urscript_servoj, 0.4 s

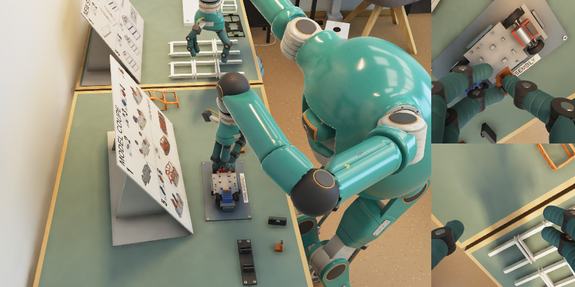R joints 118 110 -58 128 -57 104 -80, 341 -328 171, 0 0 -100, 67 -74 0, 78, tips 0 -48 145, 12 47 146, -12 47 146. L joints 117 51 -62 109 -77 100 -65, 434 49 99, -2 -3 -100, -88 -48 3, 2, tips 0 8 145, 12 -18 147, -12 -5 143. Torso joints 375. Base. Camera 826 895 1002, -28 -68 -67, -93 38 1
servoj([2.0593, 1.9130, -1.0177, 2.2255, -1.0030, 1.8145, -1.3999]) # right
rq_move(98) # right
set_thumb([0.000, -0.048, 0.145]) # right
set_index([0.012, 0.047, 0.146]) # right
set_middle([-0.012, 0.047, 0.146]) # right
servoj([2.0458, 0.8946, -1.0756, 1.9077, -1.3384, 1.7393, -1.1331]) # left
rq_move(250) # left
set_thumb([0.000, 0.008, 0.145]) # left
set_index([0.012, -0.018, 0.147]) # left
set_middle([-0.012, -0.005, 0.143]) # left
set_torso([0.375])
set_base([0.000, 0.000, 0.0000])

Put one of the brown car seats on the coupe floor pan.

set_thumb([0.000, -0.049, 0.145]) # right
set_middle([-0.012, 0.046, 0.146]) # right
servoj([2.0090, 0.8898, -1.0933, 1.9299, -1.3779, 1.7112, -1.1266]) # left
rq_move(255) # left
set_thumb([0.000, 0.001, 0.141]) # left
set_index([0.012, -0.019, 0.146]) # left
set_middle([-0.012, 0.007, 0.137]) # left
